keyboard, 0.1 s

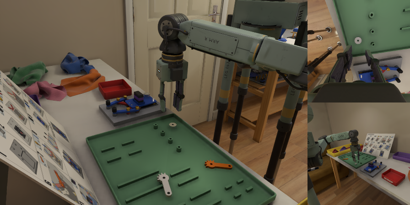R 57 356 687, 0 100 0, -95 0 -32, 38. Camera 436, 0 45 89, 100 -1 0

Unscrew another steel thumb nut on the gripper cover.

> a6 r7 w12 e11 x5
